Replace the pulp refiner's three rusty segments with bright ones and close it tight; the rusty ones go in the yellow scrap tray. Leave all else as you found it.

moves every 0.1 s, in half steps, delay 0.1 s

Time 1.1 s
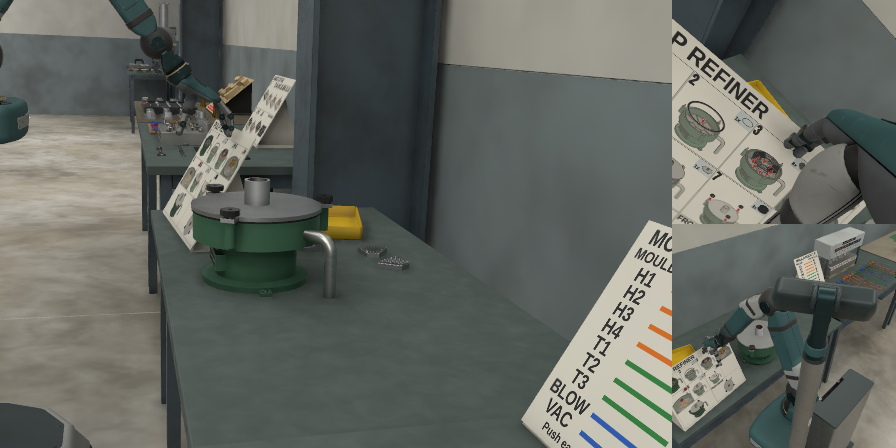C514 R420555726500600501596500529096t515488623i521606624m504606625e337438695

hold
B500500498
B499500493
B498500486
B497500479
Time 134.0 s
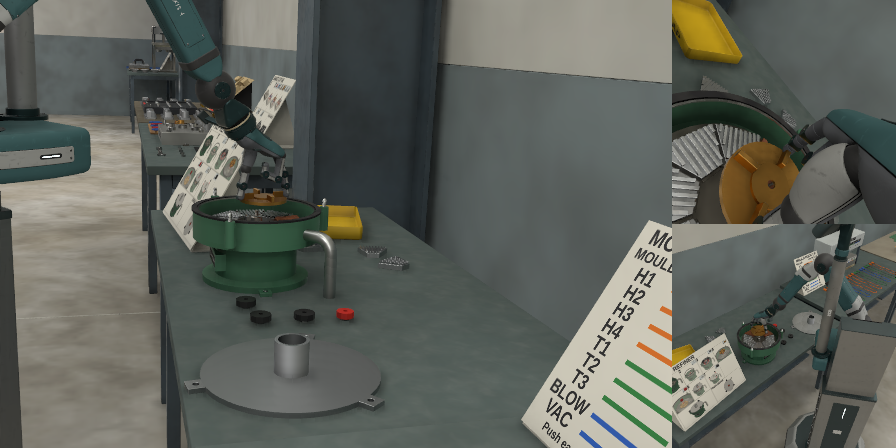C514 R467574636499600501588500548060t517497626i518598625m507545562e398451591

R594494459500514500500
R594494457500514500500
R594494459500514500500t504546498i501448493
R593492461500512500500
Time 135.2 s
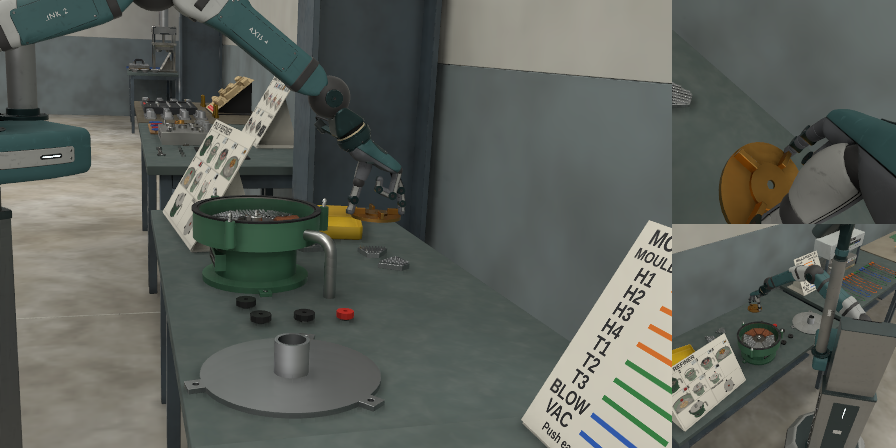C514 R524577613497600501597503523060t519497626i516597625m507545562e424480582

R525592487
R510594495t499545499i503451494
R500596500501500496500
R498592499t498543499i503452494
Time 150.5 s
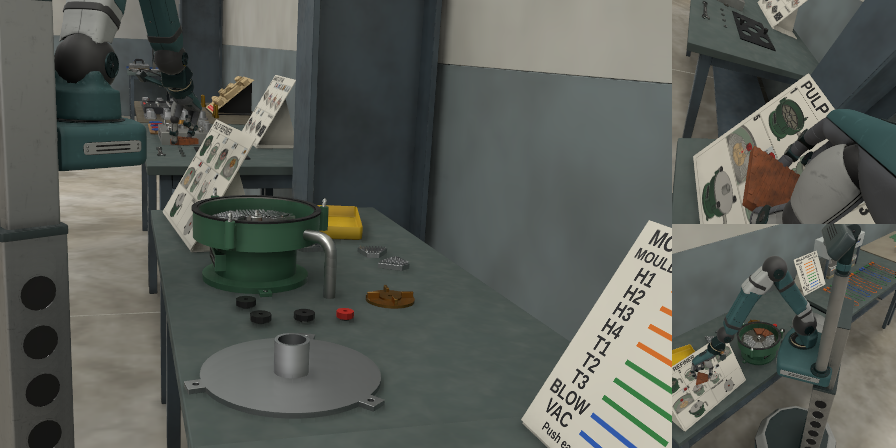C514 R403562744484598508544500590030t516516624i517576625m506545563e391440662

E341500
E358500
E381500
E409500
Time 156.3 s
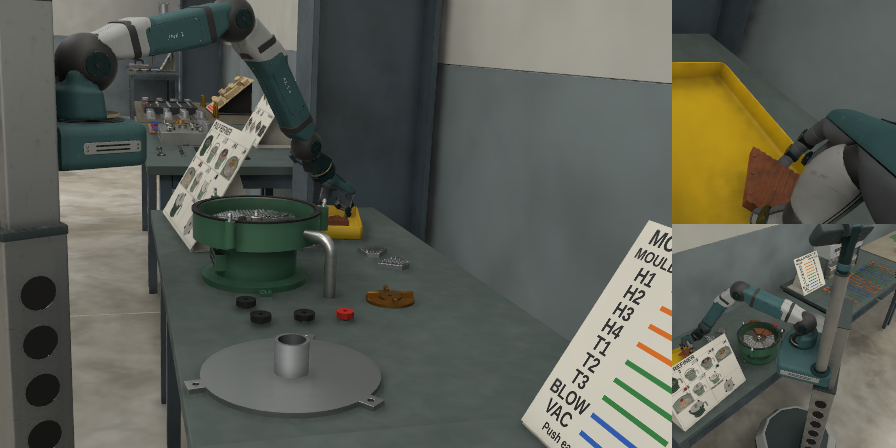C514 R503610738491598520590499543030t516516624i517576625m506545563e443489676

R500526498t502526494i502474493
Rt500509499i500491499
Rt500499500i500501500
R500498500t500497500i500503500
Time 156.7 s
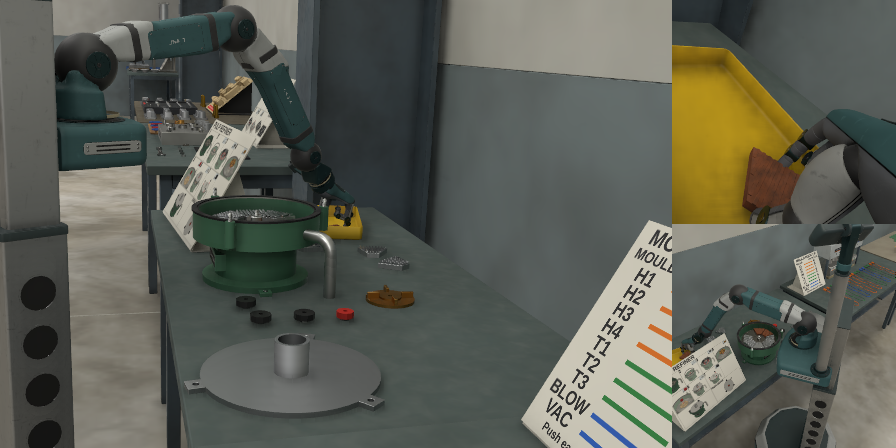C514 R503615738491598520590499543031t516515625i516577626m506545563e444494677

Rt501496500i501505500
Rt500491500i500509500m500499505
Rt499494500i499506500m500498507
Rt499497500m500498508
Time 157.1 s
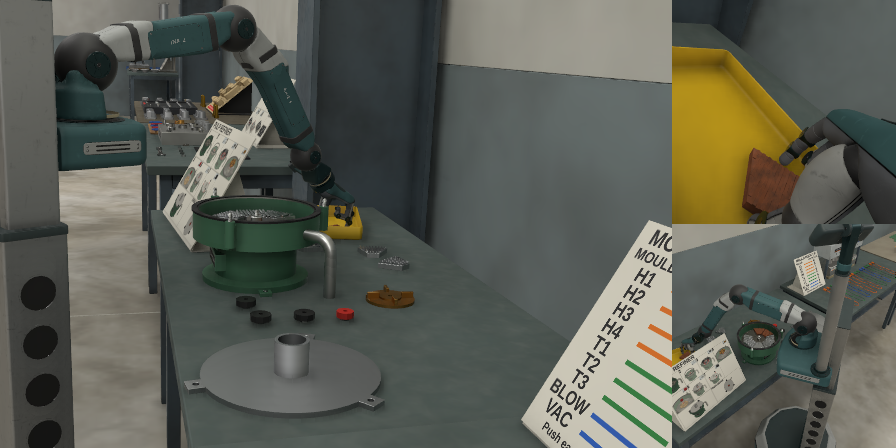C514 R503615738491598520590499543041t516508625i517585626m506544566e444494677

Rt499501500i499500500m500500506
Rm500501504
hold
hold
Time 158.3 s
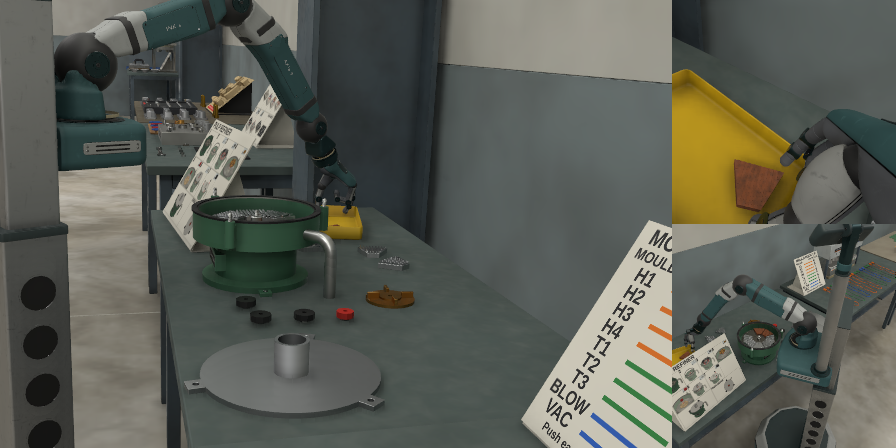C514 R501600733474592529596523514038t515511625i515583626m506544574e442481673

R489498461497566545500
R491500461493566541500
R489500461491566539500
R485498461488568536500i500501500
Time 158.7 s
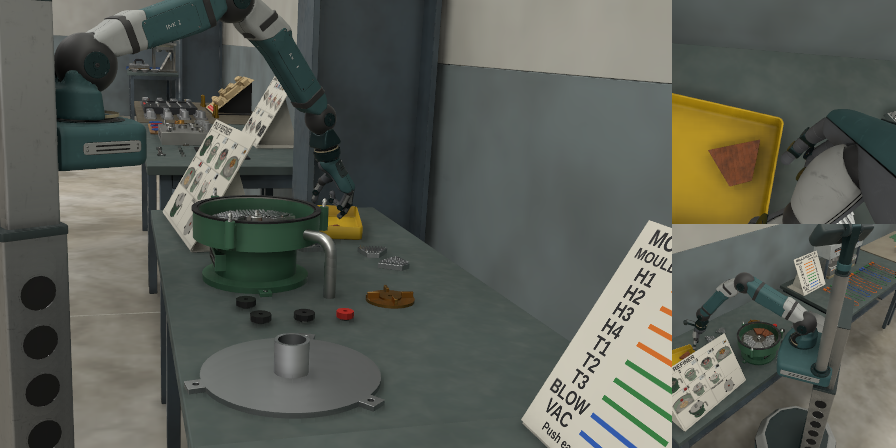C514 R498599726464583542581551470041t515508625i515585626m506544574e442479670

R483498462486568534500
R486500463482568532500
R486502463477568531500
R483502462475568527500t500499500i500501500
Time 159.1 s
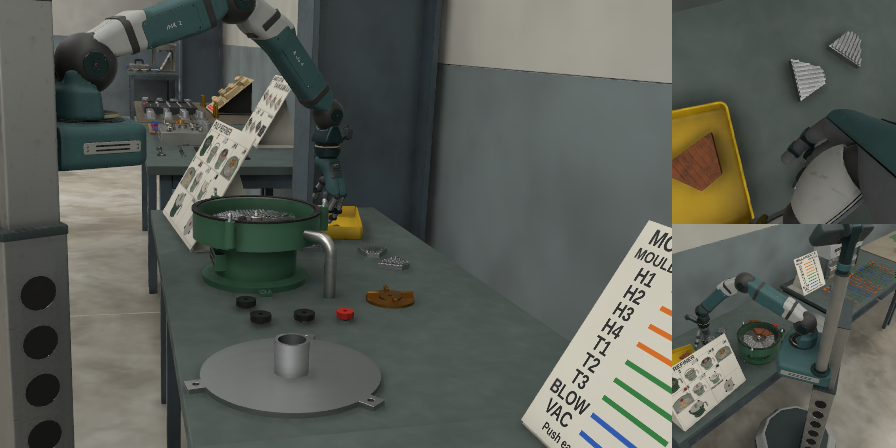C514 R495598718468580551542560432042t515508625i515586626m506544575e444480669

R481498462471568526500
R482496464466568522500
R480498466464566520500
R480500468460564517500
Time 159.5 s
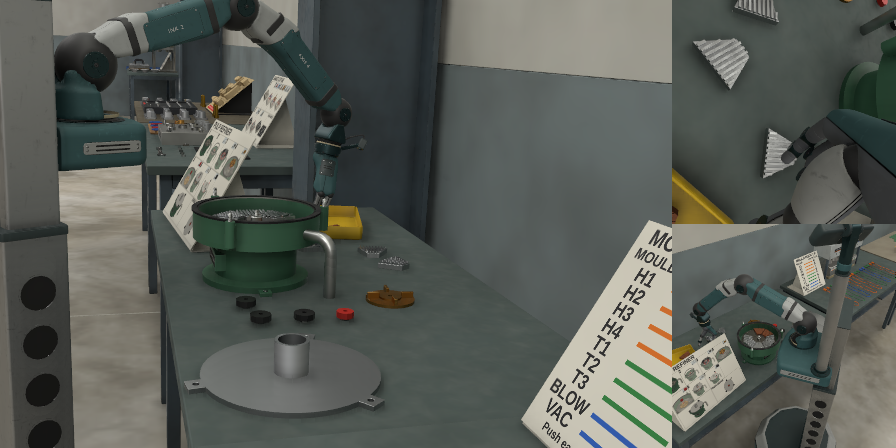C514 R492598710478586547493546412043t515507625i515587626m506544575e445483669

R480504470457564515500t500504500i500495500m500500498
R483512472453560512500t500501500i500499500m500500499
R483524474455554509500t500499500i500501500m500500501
R485534478457546507500m500500501
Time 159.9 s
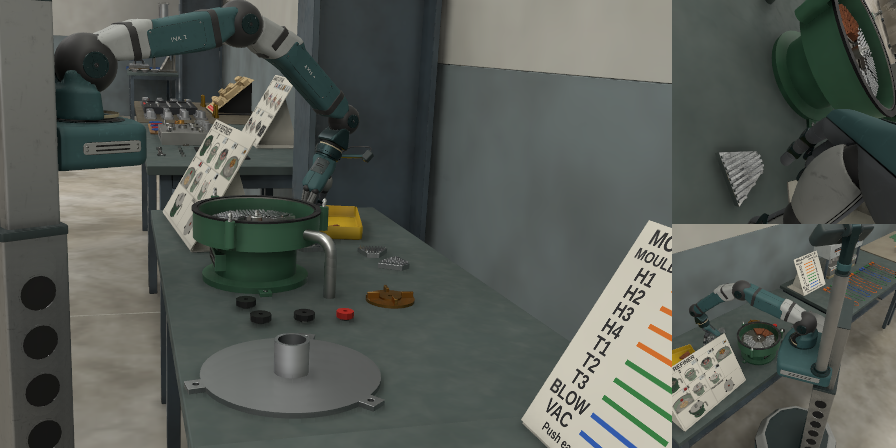C514 R488600703487596526450516415041t515509625i515584626m506544573e447492671

R490540485470530503500
R493536491484514502500
R498522496
hold
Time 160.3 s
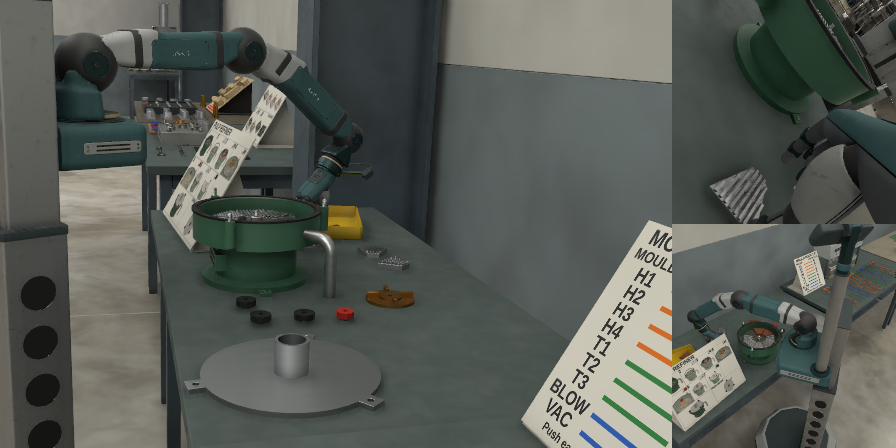C514 R486607699487599510435499424043t515507625i515586626m506544574e449505673

hold
hold
R502512500
R506524499
R506532499
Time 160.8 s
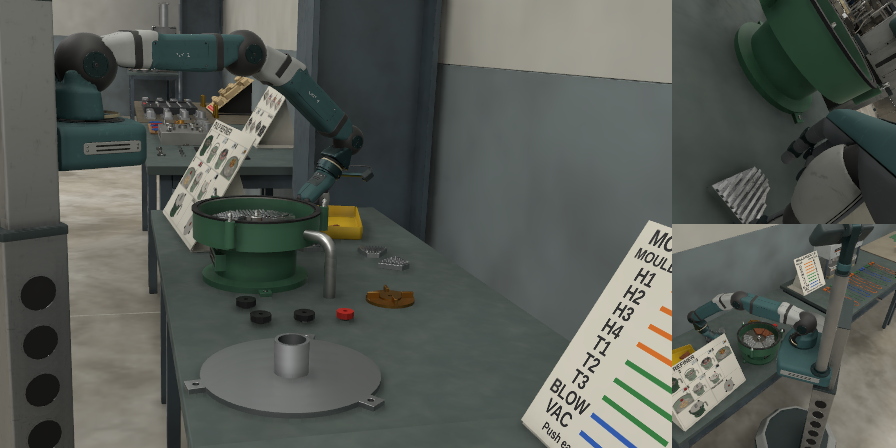C514 R486608699488599510435500424044t515507625i515586626m506544574e449507673

R504534500502498500500
R502532500
R500526500500500500500
R500516498
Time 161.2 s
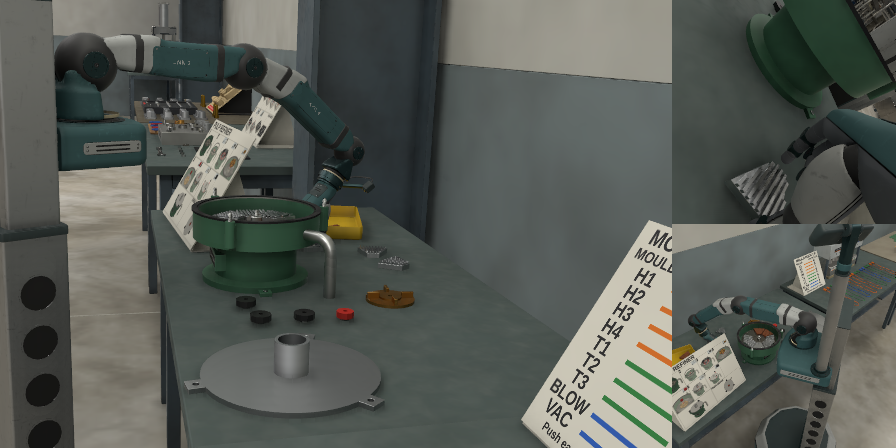C514 R487615699487599511435500424044t515507625i515586626m506544574e450514673

R500506500
hold
Rt500503500i500496500
hold
Rt500503500
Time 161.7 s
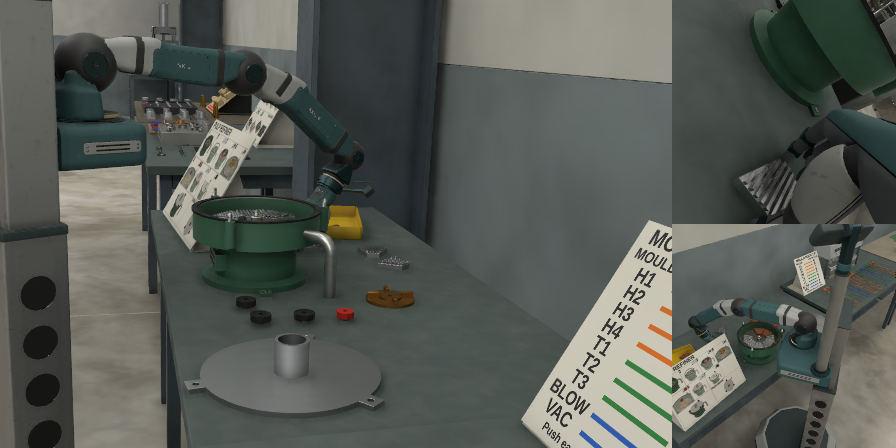C514 R487617699487599511435500424043t515507625i515586626m506544574e450517673

Rt500503500i500496500
Ri500496500
Rt500503500i500496500
Rt500503500i500495500
Rt500503500i500495500
Rt500503500i500499500
Rt500500499i500498500
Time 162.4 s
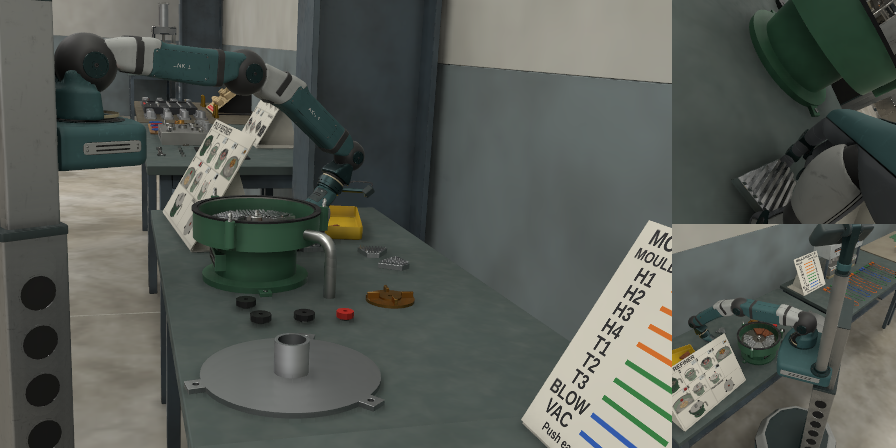C514 R487617699487599511435500424033t515513624i515578626m506544574e450517673

Rt501506499i501492499m500500499
Rt501512499i501486498m500500497
Rt501515498i502482496
Rt501515498i502484497m500500497
Rt501517498i502482497m500500497
Rm500500497
Ri501483497m500500497
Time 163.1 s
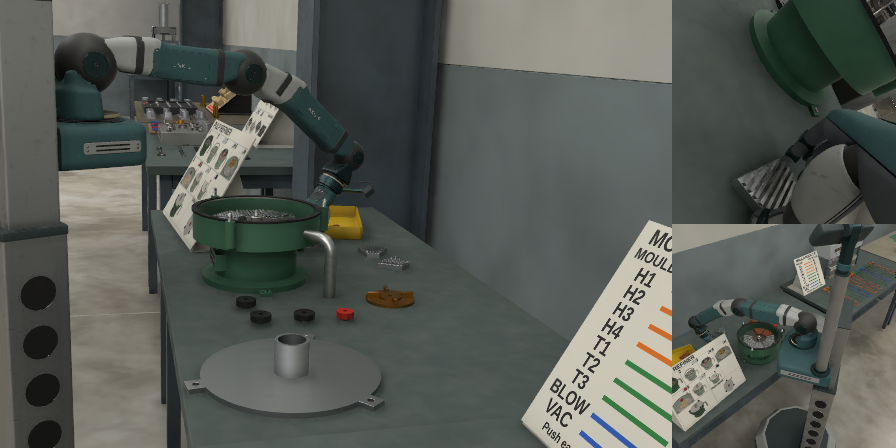C514 R487617699487599511435500424031t515514624i516576625m506544570e450517673

R500502500498504498500
R498504502495508495500m500500497
R498502502495510493500
R498502500495510493500m500500497
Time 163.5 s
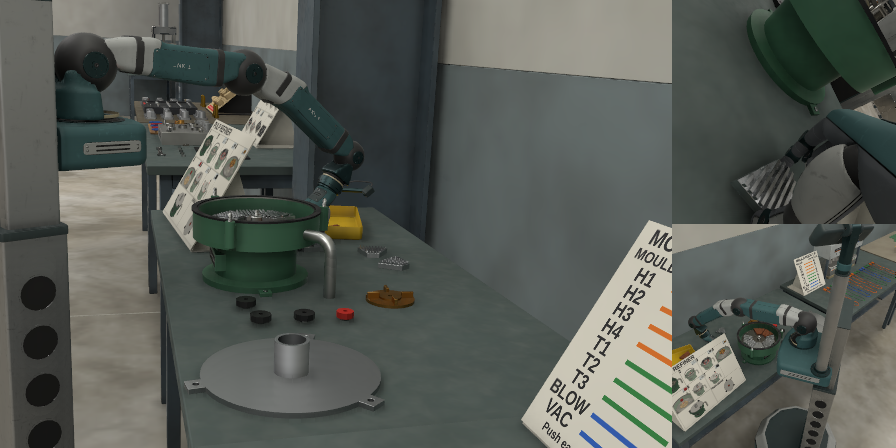C514 R487617699489599510433500426031t514514624i515576625m506544567e450517673

hold
hold
Rm500501498
hold
R502500500t502521497i502480496m500501499
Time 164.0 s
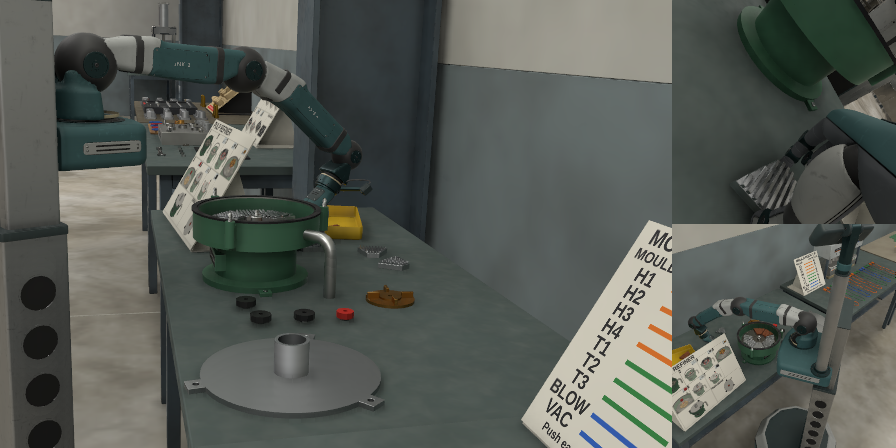C514 R487617699493599508430500429031t514514624i515576625m506544563e449515674

R502486498t504531492i504470491
R500466498t504533492i504467490
R500432498t503534491i504466489
R498404500
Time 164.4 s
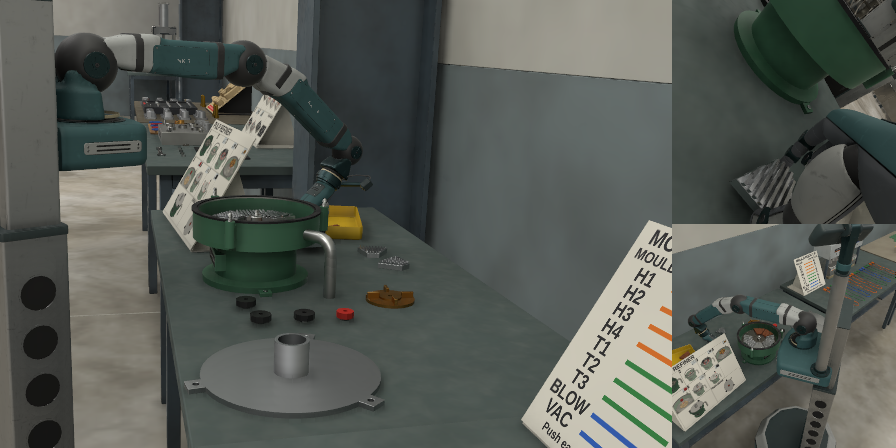C514 R487613699493599508430500429030t515515624i515576625m506545563e449512673

R497384494498502500500
R494376483498504500500
R491380459498506500500
R490390435500510500500
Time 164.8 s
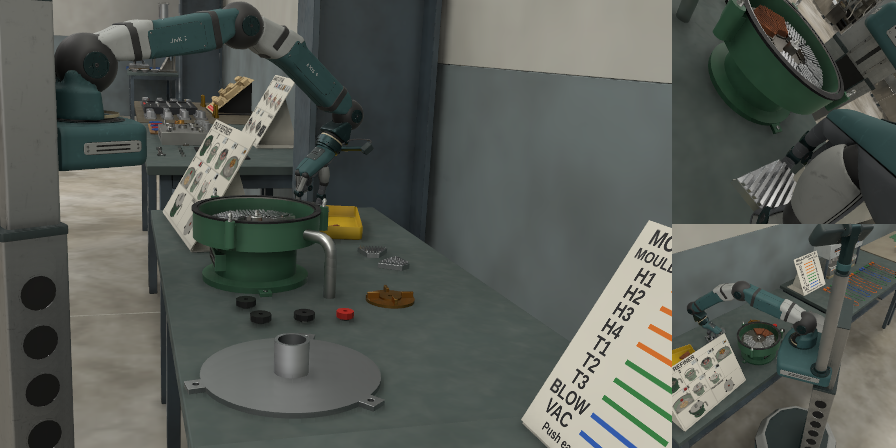C514 R486589697493599508429501430030t515515625i514575625m506545563e448492671

R489416409498516502500
R489440391498520502500
R488466381498524502500
R483478375498526500500
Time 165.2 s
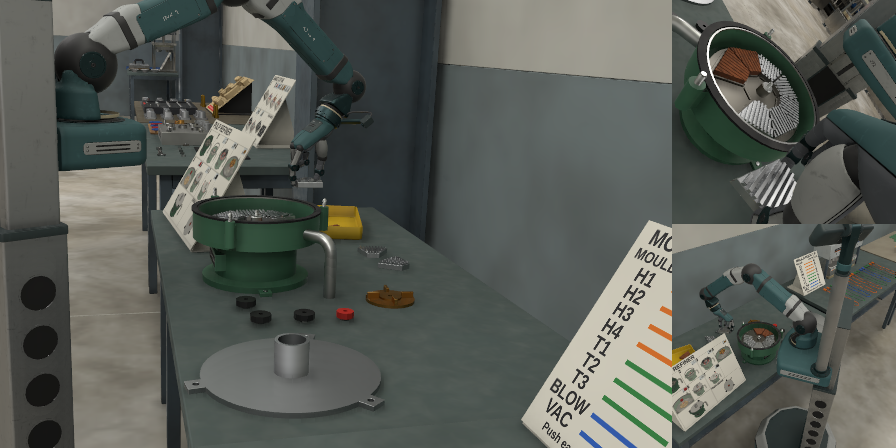C514 R484574678494599509421501439030t515515625i514575625m506545563e445471660

R479484372498530500500
R475490374498530500500
R477510394498528500500
R481532420498522500500
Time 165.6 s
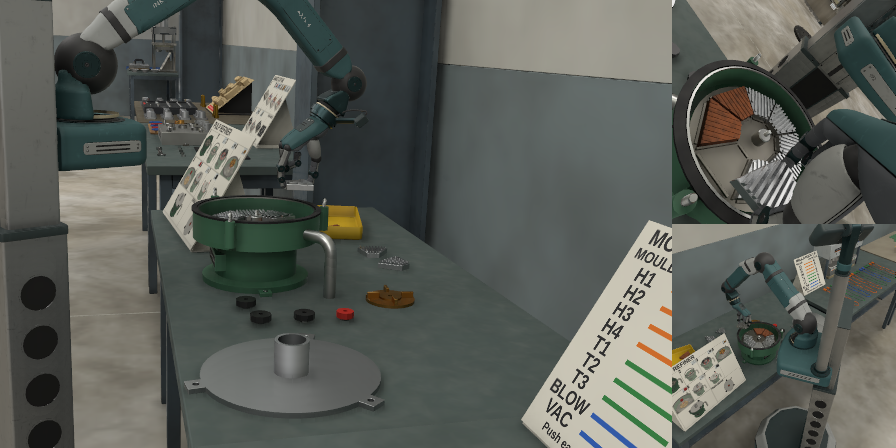C514 R480572651496599510410501457030t515515625i514575625m506545563e444460644

R489546457498514500500t501534490
R494542485
R498526500
hold
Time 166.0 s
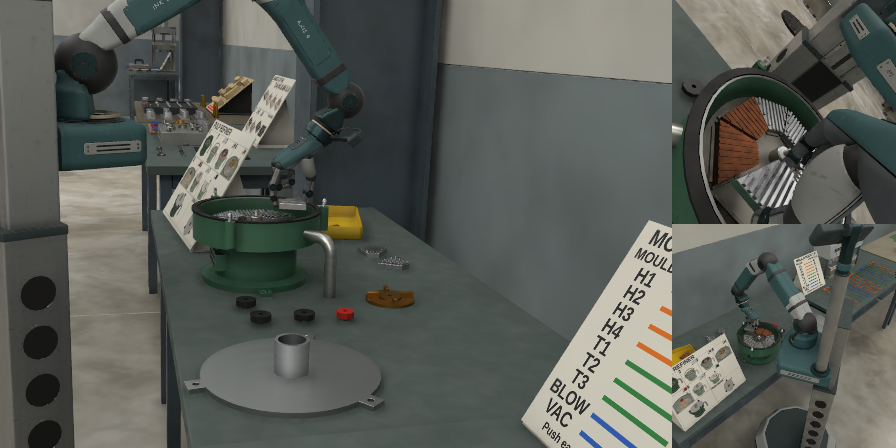C514 R478580643497600509407500464030t515515624i514576625m506545563e447461637

hold
hold
R502512500
R504526500500500498500
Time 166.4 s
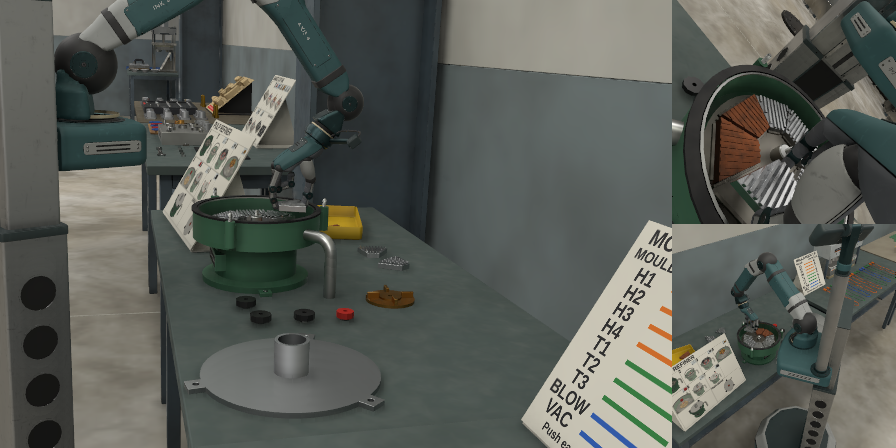C514 R478581643497600509407501464030t514515624i514576625m506545563e447462638

R504530500
R502526500
R500522500
R500520500t501526494i504474493
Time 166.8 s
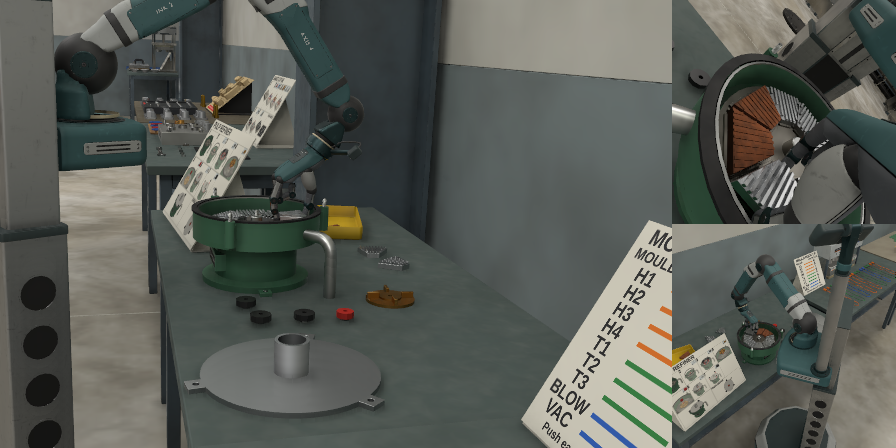C514 R479587643498600509407501464030t514515624i514576625m506545563e450466638

R498512500t500509499i501491499
R496506498t500499500i500501500
R494506499t500497500i500504500
R492506499t501496500i500507500
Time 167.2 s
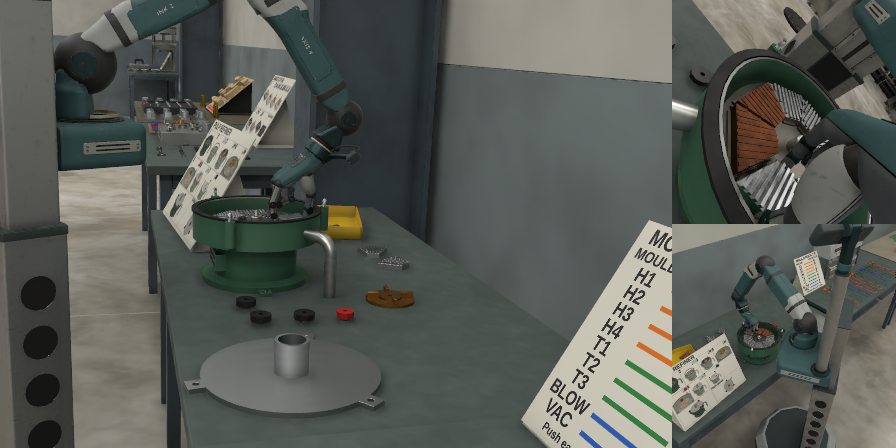C514 R479589643498600509407502464032t514512624i514574625m506545563e451467639

R490506499t501496500i500511501m500499505
R488506501t501498500i501514501m500499506
R486504498t501500500i501517501m500500506
R485506492i501519501m500500506
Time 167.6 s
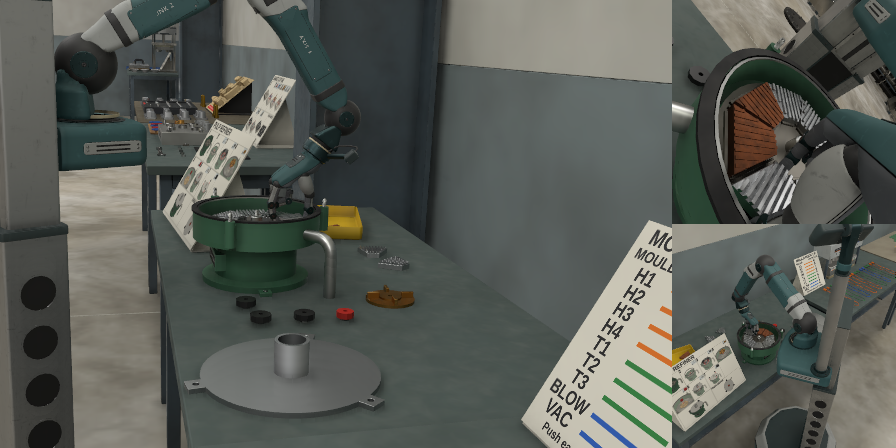C514 R478589643499600509407502464035t515508624i515572624m506544568e450466639

R481506494t500502500i501522501m500500505
R480508498t500504500i501525500m500499504
R481508496t500505500i500529500m500500502
R487508489500502502500t500507500i499532499
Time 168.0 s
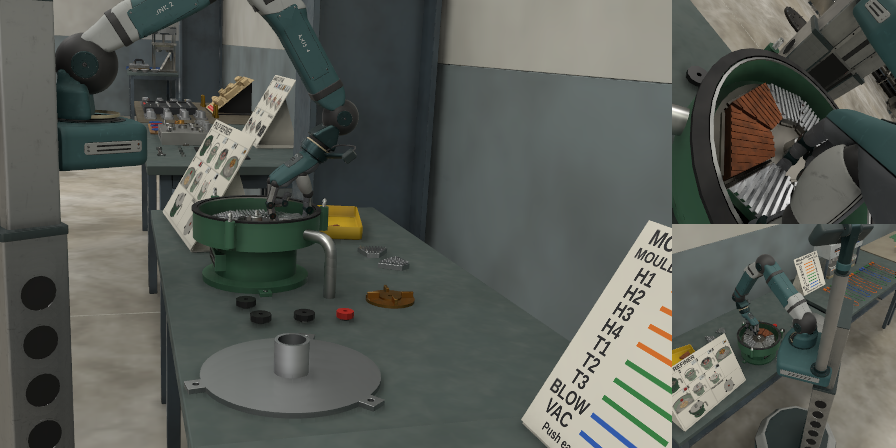C514 R477589643499600509407502464035t515506624i517569624m506543573e450465639

R487508491t500508500i499535498
R489508495500500502500t500508500i499537498
R500502502t500507500i498509499
R504496504t501512499i499493500m500500499
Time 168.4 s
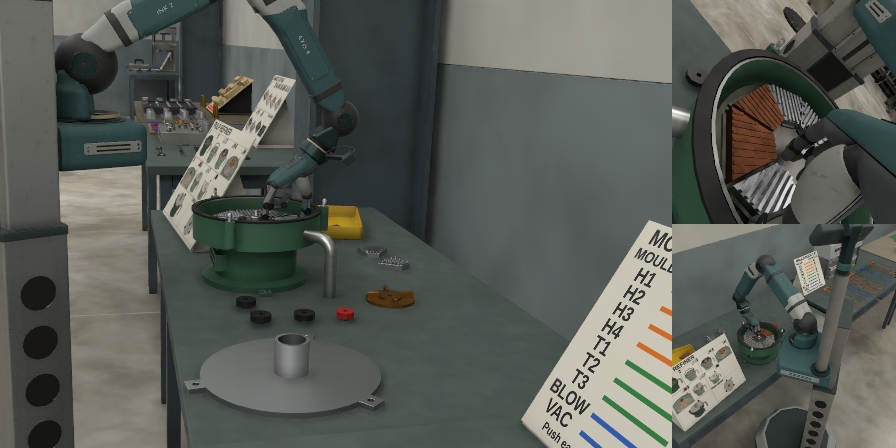C514 R477589642498600509407502464042t515510624i517591626m506544574e450466638

R502478502t501522497i500476499m500500497
R500462502t502532493i502463495
R498460500500500500500t499495500i499501499m500500502
R496468498t498489501i498509500m500500503
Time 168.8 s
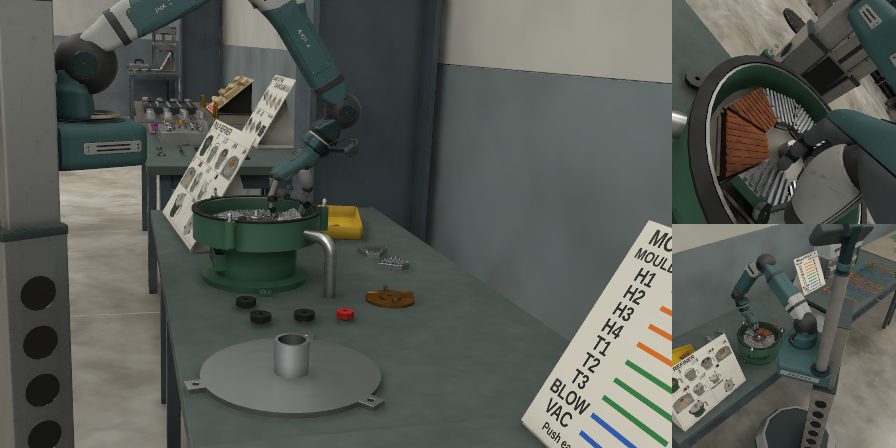C514 R477584643498600509407501464024t516521624i516575626m506544571e449464638

R500482498t498486501i498509500
R502494498t499494500i499504500
hold
Rt501502500i501499500
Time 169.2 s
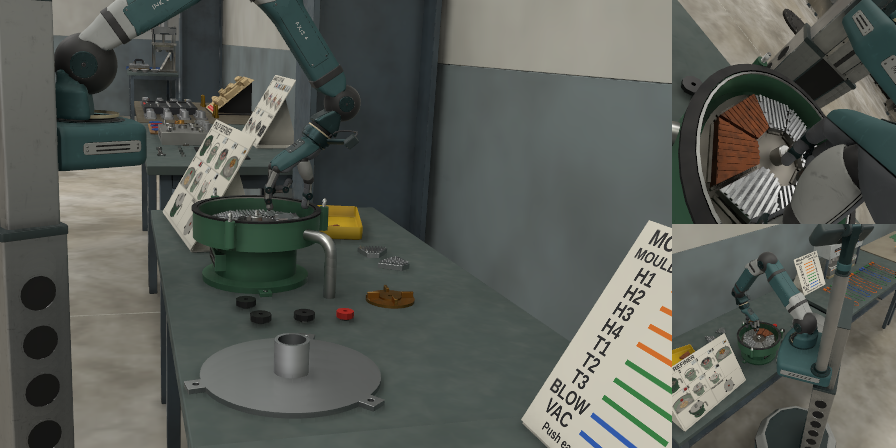C514 R477581643498600509407501464040t514509625i514584625m506544574e447461638

R500502500t501500500i501500500
R504512502
R508522503i500501500
R510528503
R508528503
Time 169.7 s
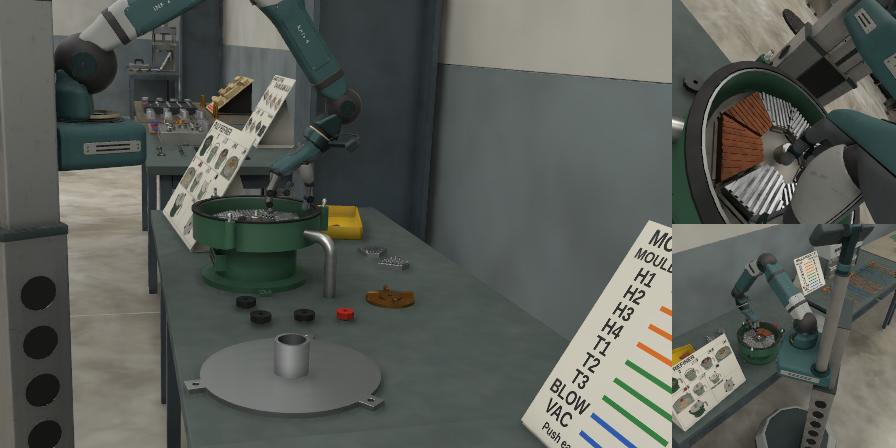C514 R478584643498600509407501464039t515510624i515584625m506544574e448463638

R502526502
R502524504
R504520504t500498500i500497500
Rt500497500
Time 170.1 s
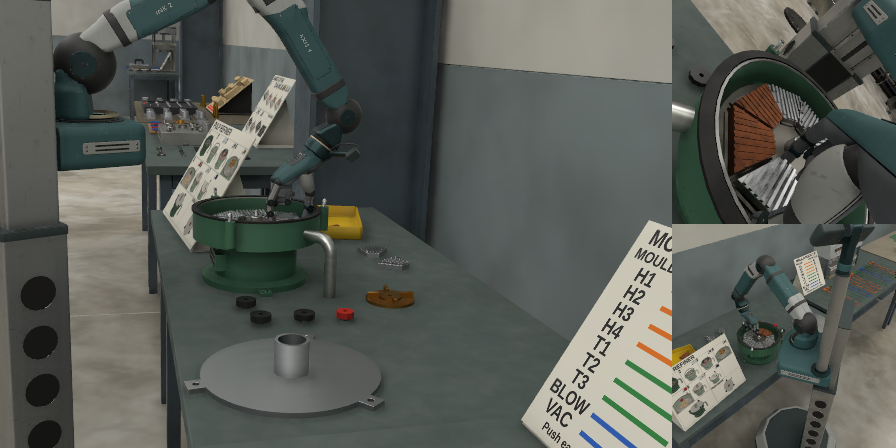C514 R479589643498600509407502464037t515513625i515585625m506544574e451467639

R502502502
R498502500t500495500i500497500
R494502499i500497500
R490502499t500495499i500497500
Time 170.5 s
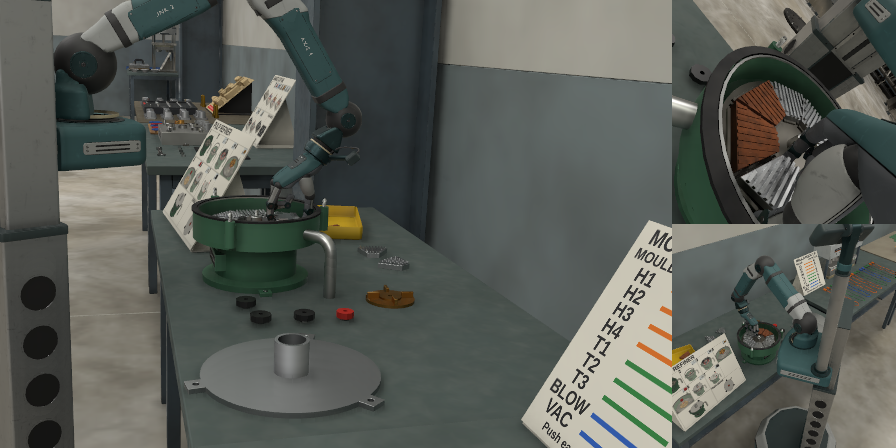C514 R478590643498600509407501464037t515512625i515584625m506544574e451467639

R490500497t500498499
R491500491500502500500t500501500
R493500491
R492500497500500500500i500501501
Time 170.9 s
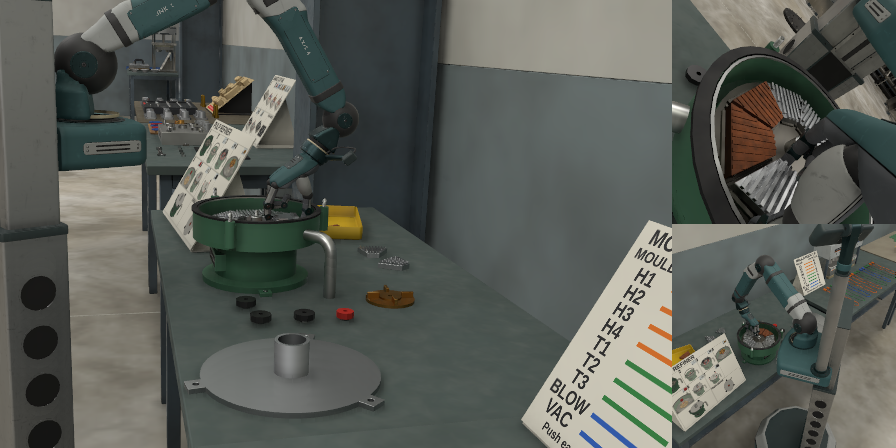C514 R477590643498600509406501465039t515509624i515580625m506544574e450466639

R492502501t500503500i500502500
R496502496500500500500
R499502494t500505500
R500502498i499504500
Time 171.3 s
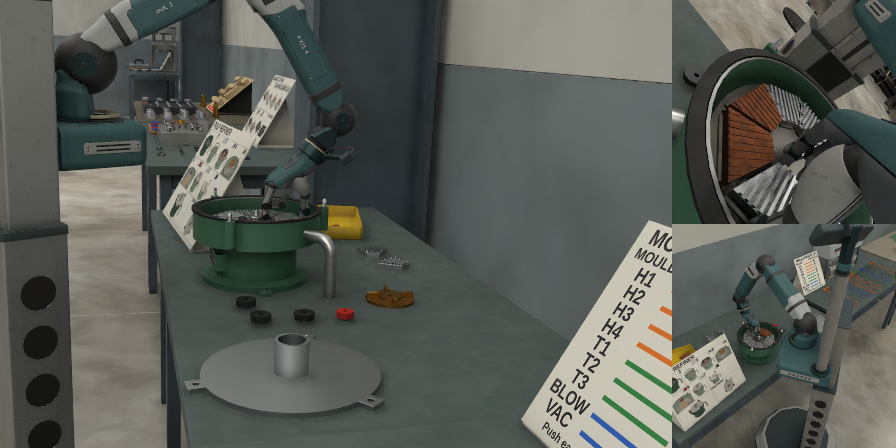C514 R476589642498600509406501465039t515508624i515580625m506544574e450466638

R504498504t501505500i500504500
R511494507
R513484505t501504500
R508468501t501500500i500499500
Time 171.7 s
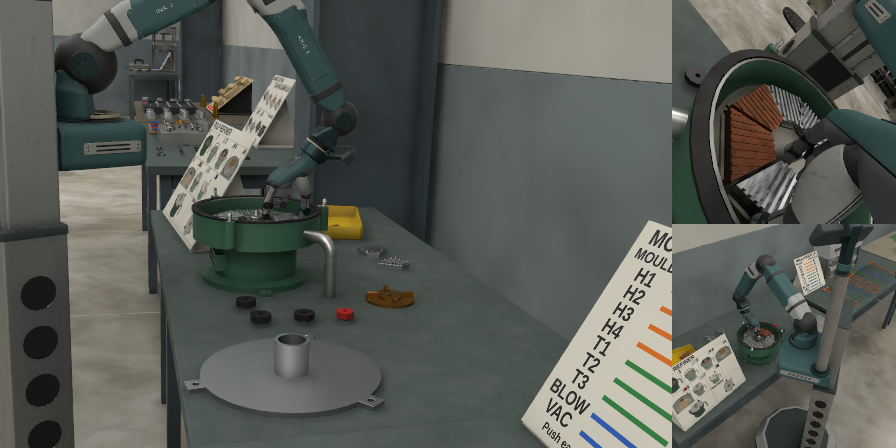C514 R477589642498600509406501465037t515512624i515584625m506544574e450466638

R502460500t500498500
R500466500
R500480500
R502490500t500499500
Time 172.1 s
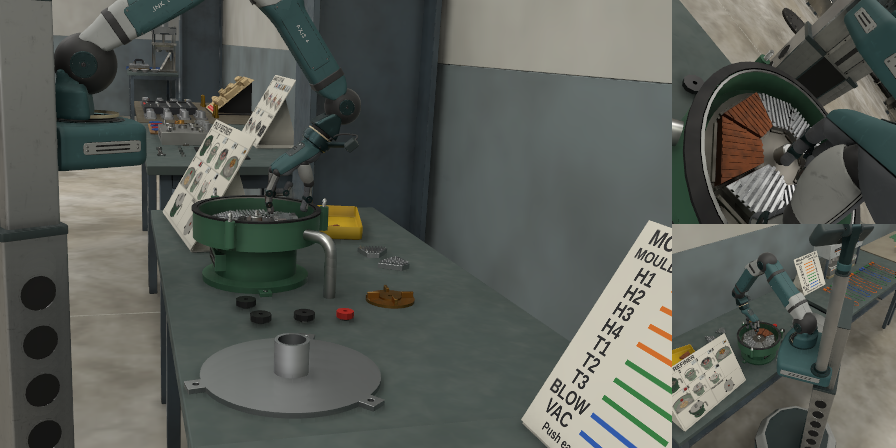C514 R478582642498600509406502465037t515512624i515583625m506544574e448462638

hold
hold
hold
R494510503500498500500t500497500i500502500
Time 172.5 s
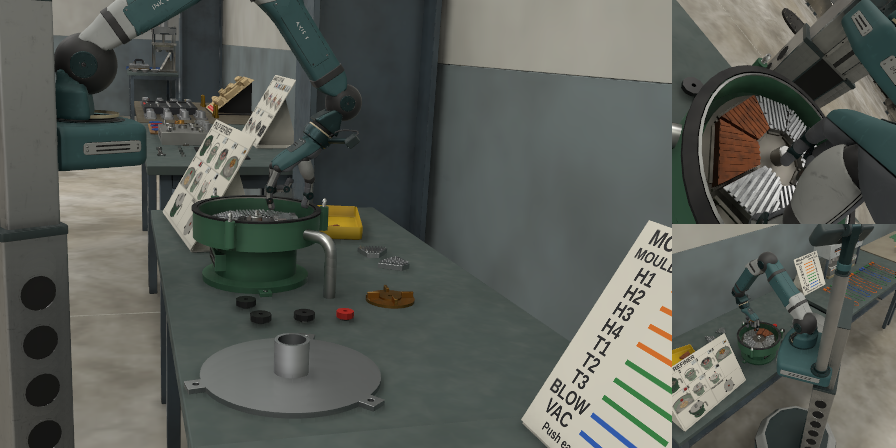C514 R478581642498600509406501465037t515511624i515583625m506544574e447462637

R491520505t500496500i500503500
R491528505500498500500t500497500
R495530505500498500500
R498526502
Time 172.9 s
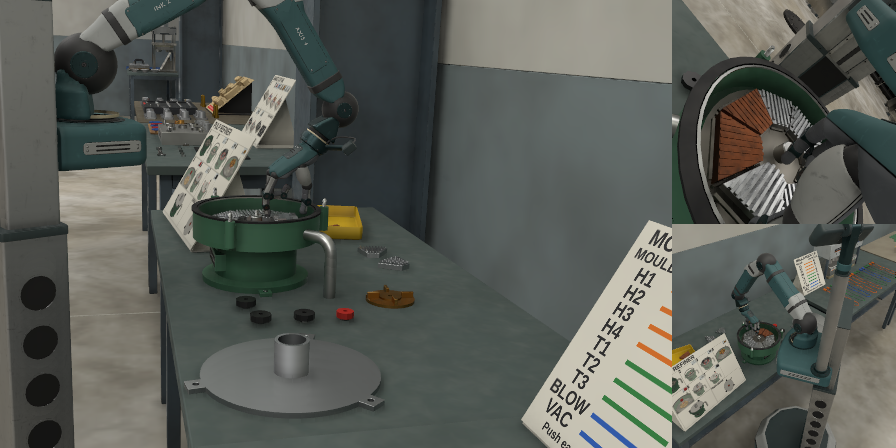C514 R476585643498600509407501464042t515508624i515586625m506544574e448463639

R500522500
hold
hold
R500500500
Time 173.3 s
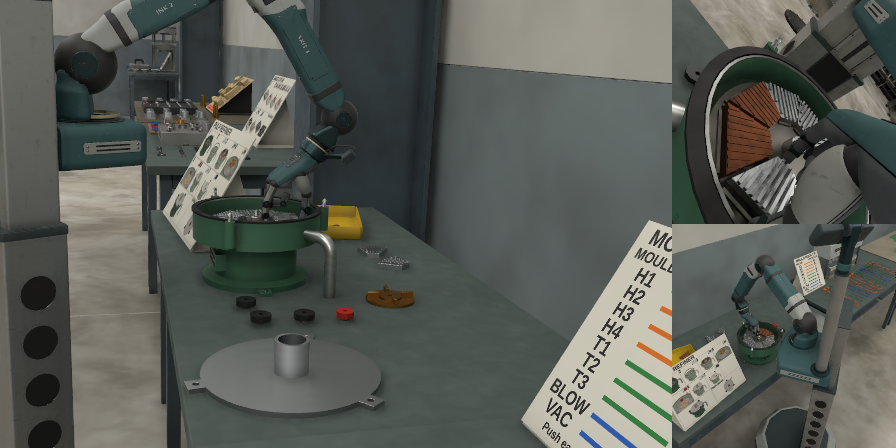C514 R476589643498600509407501463042t515508624i515586625m506544574e450466639

Rt500506500i500495500
hold
Ri500495500
Rt500504500i500495500
Rt500499500i500495500
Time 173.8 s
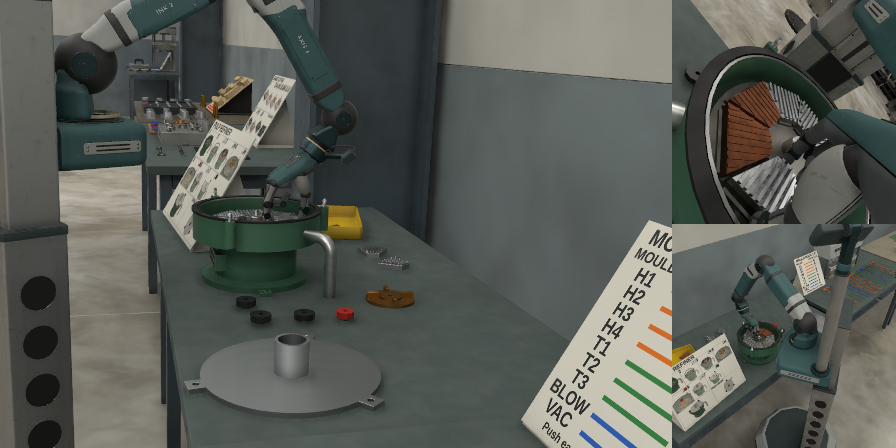C514 R476589644498600509407501463035t515513624i515581625m506544574e450466639

Ri500495500
Rt500503500i500497500
Rt501511499i501490499m500500497
Rt501519498i502484497
Rt501519497i502482496m500500497
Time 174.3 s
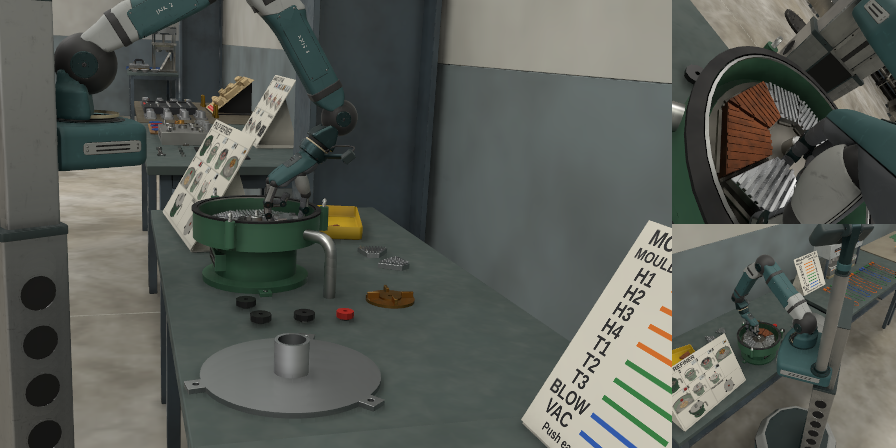C514 R476589644498600509407501463032t515513624i515577625m506544574e450466639

Rt501520497i502481496m500500497
Rm500500497
Rm500500497
Rm500500497
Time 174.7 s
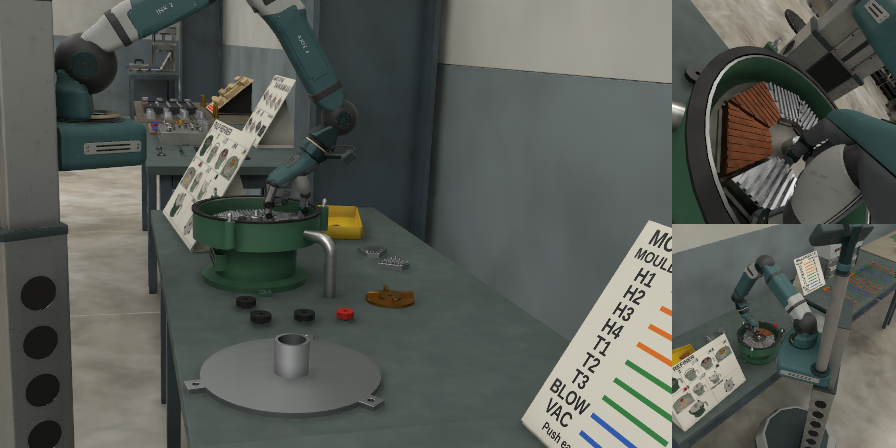C514 R476589644498600509407501463031t515514624i515576625m506544569e450466639

hold
R502500500m500500497
R504502500
R506502499m500500497
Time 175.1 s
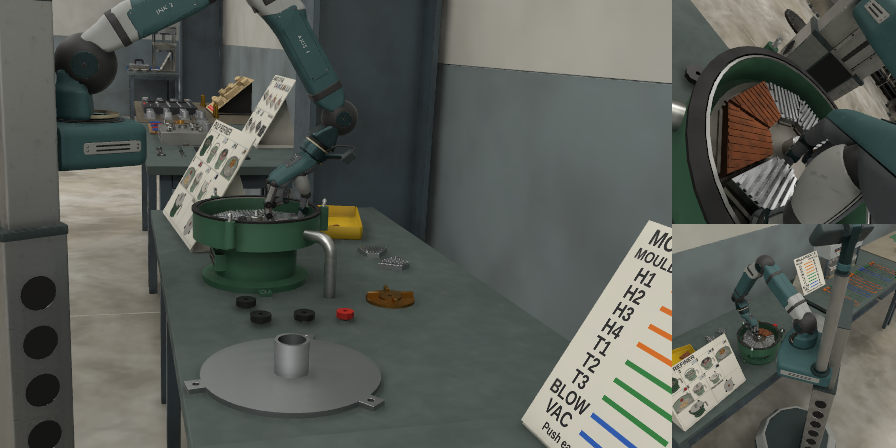C514 R476589643498600509407501463031t515515624i515576625m506544566e450466639

R508504497500502500500
R510504497
R507504495t503520497m500501499
R504504498
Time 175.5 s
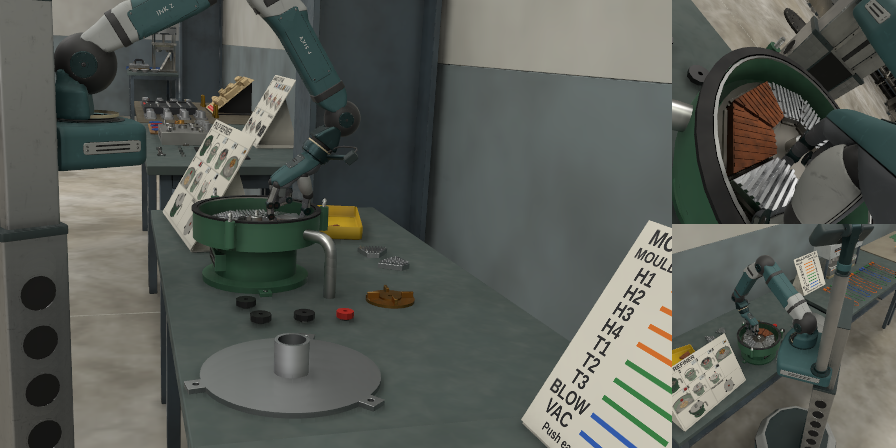C514 R478589643498600509407501464031t514515624i515576625m506544563e451467639

R500504500
hold
R498506500
Rt501510499i501491499
Rt499500500i500501500
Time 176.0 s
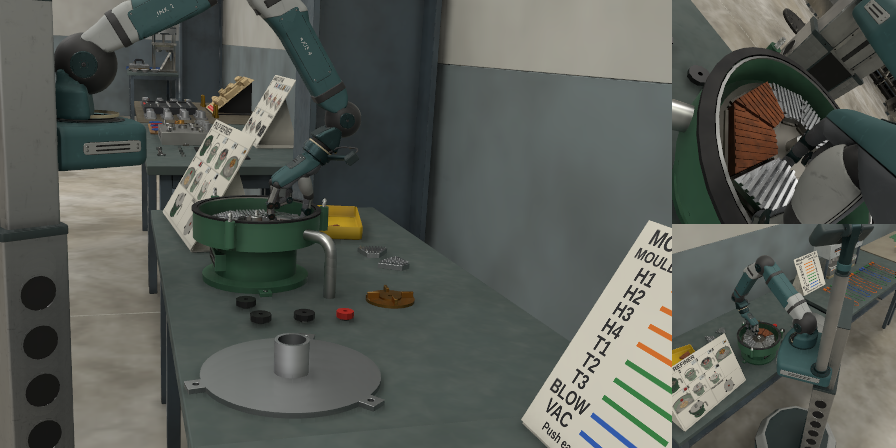C514 R478589643497600509407501464031t514514624i514576625m506545563e451467639

Rt500498500i500503500
R498504500t500497500i500505500
R498504502t501494500i500509501m500499503
Ri501509501m500499507
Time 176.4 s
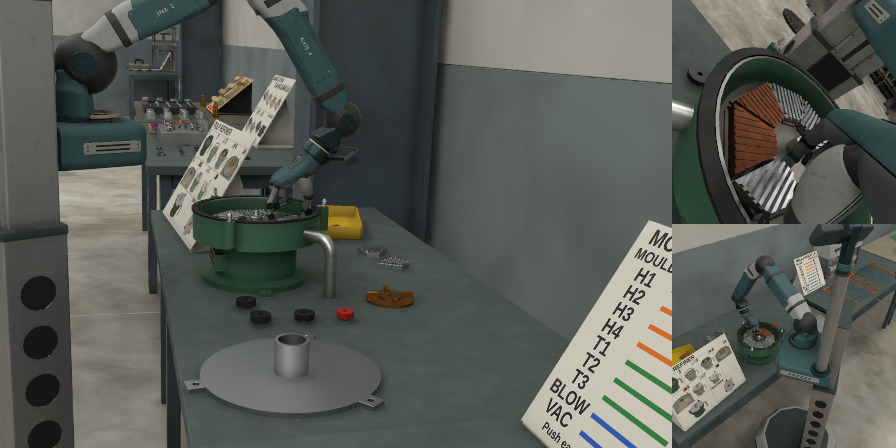C514 R477590643497600509407501464035t513511624i514578625m506545563e451467639

Rt501496500i501508501m500498507
Rt501500500i501507500m500500506
R500498500t501502500i501506500m500500505
R500490500i501502500
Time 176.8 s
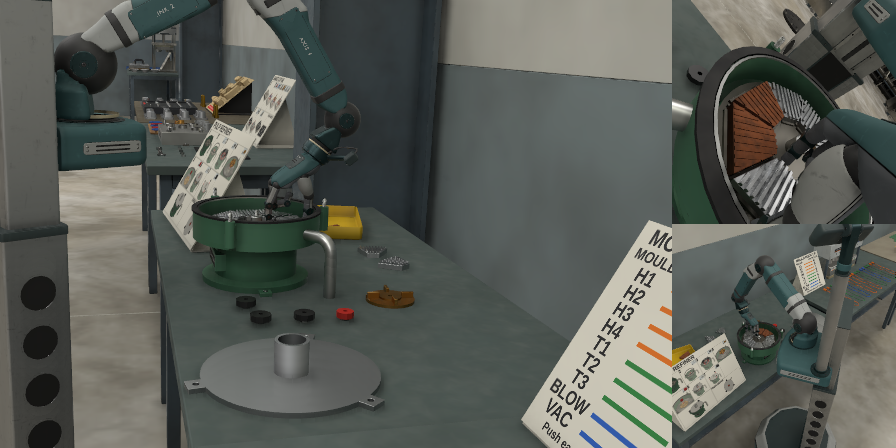C514 R477590643497600509407501464042t515507624i515585626m506543570e451467639

R500476500t501507500i501491500m500500501
R500464500t501514499i501483499m500500497
R500464500t500502500i500499500m500500501
R502470500t499494500i499506500
